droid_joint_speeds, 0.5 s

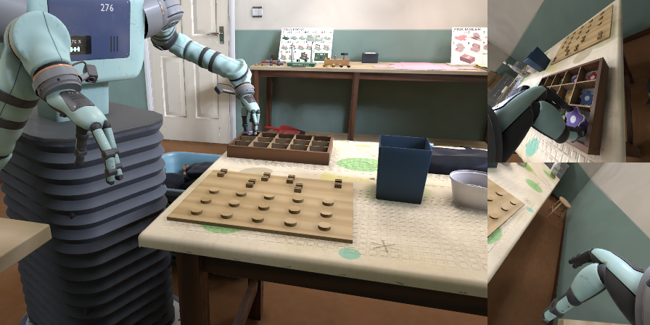R joints 23 16 -7 140 68 -148 82, 419 -196 170, 0 0 -100, 100 0 0, 81, tips 13 -10 103, 18 89 104, 3 89 105. L joints -56 43 33 117 109 -49 -40, 157 492 48, 0 -3 -100, -96 27 0, 22, tips 13 -16 105, 12 -63 105, 6 -38 52. Torso joints 196. Base. Camera 936 -476 364, -61 73 -32, 77 64 0

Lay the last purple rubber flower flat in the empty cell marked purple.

[0.00, 0.00, 0.00, 0.00, 0.00, 0.00, 0.00, 0.00, 0.000, 0.000, 0.000, 0.000, 0.000, 0.000, 0.000, 0.000, 0.000, 0.00, 0.00, 0.00, 0.00, 0.00, 0.00, 0.00, 0.72, 0.000, 0.017, 0.002, -0.003, -0.017, 0.002, 0.000, 0.000, 0.000, 0.000, 0.000, 0.000, 0.000]
